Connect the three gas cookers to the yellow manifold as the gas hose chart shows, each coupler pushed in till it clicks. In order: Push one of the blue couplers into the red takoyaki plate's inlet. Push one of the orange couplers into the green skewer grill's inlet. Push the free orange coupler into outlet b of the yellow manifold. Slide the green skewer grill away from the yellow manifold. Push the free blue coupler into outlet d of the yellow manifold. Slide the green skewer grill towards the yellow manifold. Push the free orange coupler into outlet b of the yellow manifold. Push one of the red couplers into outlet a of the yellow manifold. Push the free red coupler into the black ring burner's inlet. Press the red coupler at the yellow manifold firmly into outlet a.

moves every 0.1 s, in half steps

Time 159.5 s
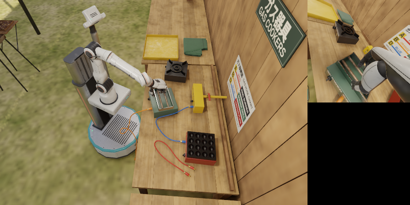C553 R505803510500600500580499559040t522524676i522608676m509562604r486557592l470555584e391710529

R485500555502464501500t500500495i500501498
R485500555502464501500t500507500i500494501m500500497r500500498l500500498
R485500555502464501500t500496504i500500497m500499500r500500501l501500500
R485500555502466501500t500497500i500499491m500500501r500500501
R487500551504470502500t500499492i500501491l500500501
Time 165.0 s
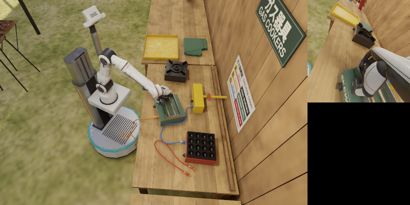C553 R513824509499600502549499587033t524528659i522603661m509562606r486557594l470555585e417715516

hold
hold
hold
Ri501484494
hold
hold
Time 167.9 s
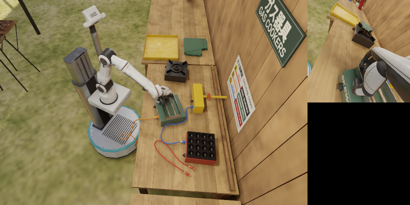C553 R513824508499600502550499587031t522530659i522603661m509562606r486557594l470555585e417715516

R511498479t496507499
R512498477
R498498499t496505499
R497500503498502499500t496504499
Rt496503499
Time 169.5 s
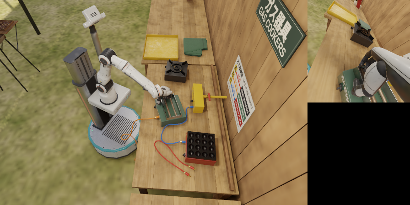C553 R514823507499600502552499585035t522527660i522605662m509562606r486557594l470555585e418716516

R513498480498506499500
R517498477498508499500t499500500
R515498476498508499500
R516498474498508499500i499491498
R516498474498508499500t499501500
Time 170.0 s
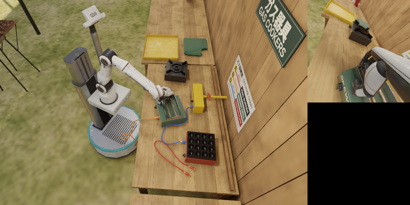C553 R516823505498600502555499584037t523526660i522608662m509562606r486557594l470555585e419716515

R516498474497510497500t498501500i499489498
R516498474i499488497
R514496473498508499500i499487497
R514496473498510499500i499486496
R516496474498510499500t499500500i499485496
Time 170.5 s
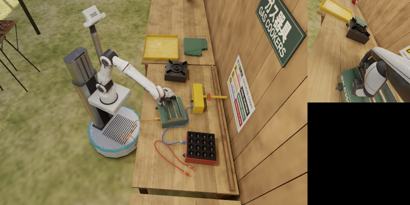C553 R519823503499600502558499581037t522526660i522607662m509562606r486557594l470555585e420717514

R512496477498510499500
R511496479t500501499i500485495
R512496477497508497500i500485495
R513496475499510497500i500485495
R514496473499510497500t500501499i500485495
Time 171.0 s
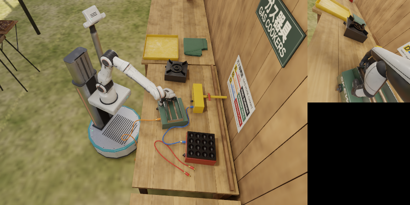C553 R521823501499600502561499579037t523526660i522606661m509562606r486557594l470555585e421717514

R514496473498510499500t501501500
R514494473t501501500i500484495
R513494475497508497500t501501500
Rt501501500
hold
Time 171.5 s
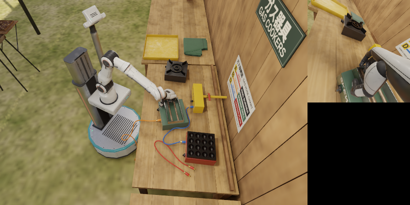C553 R523823499499600501564500577036t525526660i522604661m509562606r486557594l470555585e422718513

hold
R494484498500502500500t501503498i500492496
R488468508t497506499i500494498m500500499
R487442510500502500500t497512498i501493498m500500496r500500497l500501497
R490422509500504500500t498516497i502490498m500499495r500500496l501500496
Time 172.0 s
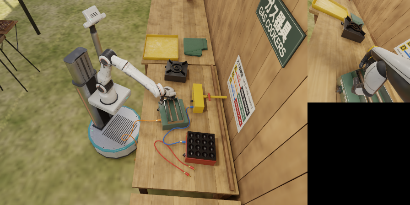C553 R521815500499600500564501577024t524534659i524596659m509562603r486557592l469556583e418716515

R489416506502512501500t500519495i502486496m500500495r500500496l501501496
R485422504506522502500t499493500i500502498m500500503r500500503l501499503
R482444501507530503500t500492499i499508500m500500503r500500503l500500503
R482464501507534503500t501495499i499506501m500500503r500500503
R483474499507536503500t501501498i500502500m500500502r500500501l500500501
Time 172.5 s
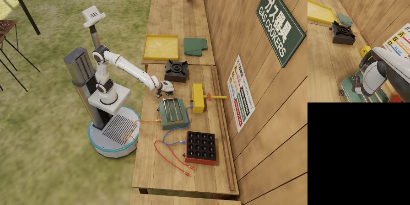C553 R517799501497600506581499559020t524538655i524596657m509561604r486557593l470556584e407712521

R483474499507536503500t501501499i500499500
R481474498507536503500
R481476498507536503500t500501500
R483476499507536503500t500504499i500498499m500501499r500500499l500500499
R483478499506534502500t500502500i500498500m500501500r500500501l501500500
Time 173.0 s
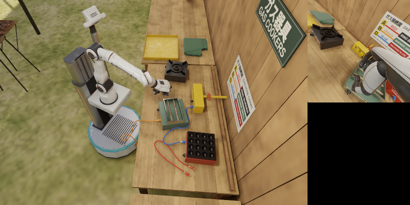C553 R513793501498599515596498527017t524540654i524595656m509562605r486557593l469555584e396711527

R481478498505534504500i500498499r500500499
R482480496507534505500t500502499i501496498m500500498r500501497l501501498
R483482495508534506500t500499500i500499500m500500501r500501500l500501500
R483486493508534506500t500499500i500501501r500500501l500500501
R483490493508534506500
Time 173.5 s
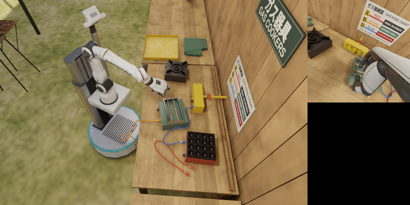C553 R508789500499597523600503493017t524540654i524593656m509562605r486557593l470556584e387711532

R484490491508534506500
R482490492510534507500
R482492492509534508500
R483494493509534508500
R485492494508532508500
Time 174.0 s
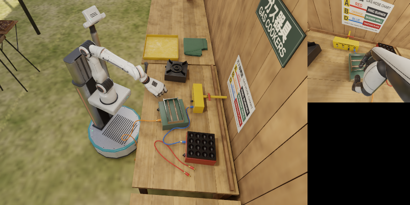C553 R504787498502594533591511461017t524540654i524594657m509562605r486557594l470556585e381711535

R483492493508534508500
R483492495510534507500
R481492494510534507500
R482492492509532508500
R483492493509532508500
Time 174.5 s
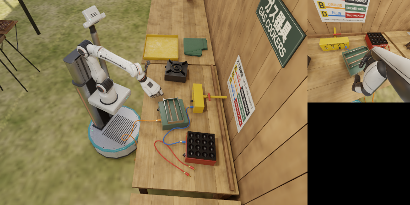C553 R500785496509591541573522435017t524540654i524594657m509562606r486557594l470556585e376712537

R484492491508532508500
R485492494508530508500
R487492494508526506500
R489494495507520505500
R491496496505514504500
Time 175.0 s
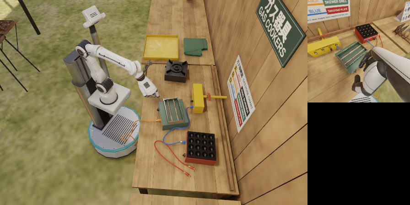C553 R496783495515588544553530421017t524540654i524594657m509562606r486557594l470556585e373713538

R494498498501508503500
R498500499499502502500
hold
hold
hold
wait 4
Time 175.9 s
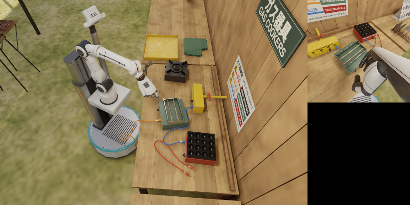C553 R496783494515589544552531420017t524540654i524594657m509562606r486557594l470556585e373713538

B497499500
B490495500
B480489500
R494498499 B470484500
B460479501
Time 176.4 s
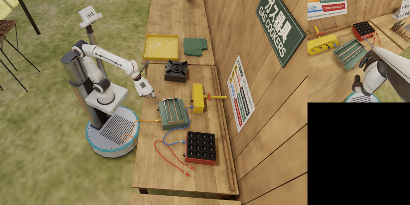C553 R487783495515589544552531420017t524540654i524594657m509562606r486557594l470556585e364713538

R496498500 B454476501
B447473500
B445471500
B442470500
B445471500
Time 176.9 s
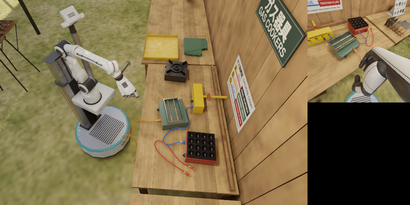C553 R454783495515589544552531420017t524540654i524594657m509562606r486557594l470556585e332713539

B447472500
B452475500
B458478500
B466482501
B475487501
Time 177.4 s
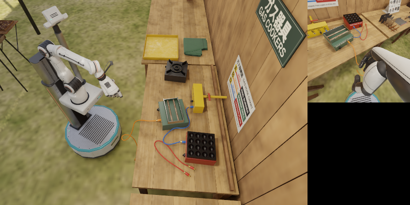C553 R426783496515588544552531420017t524540654i524594657m509562606r486557594l470556585e304713539

B486493500
hold
hold
hold
hold
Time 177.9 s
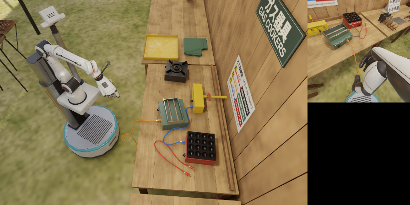C553 R423783496515589544552531420017t524540654i524594657m509562606r486557594l470556585e300713540

hold
hold
R502506494506506501500
R507514488513514501500
R510520482517520501500
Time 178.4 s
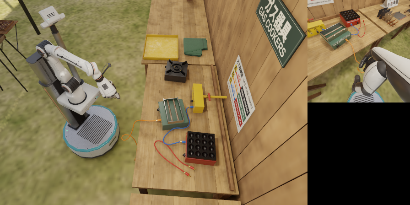C553 R424785495518586548546536419017t524540654i524594657m509562606r486557594l470556585e302712539

R511524481520524500500
R513526480522526501500
R514526478522526501500
R514526478522528501500
R512526477522528501500t500499501i500501500
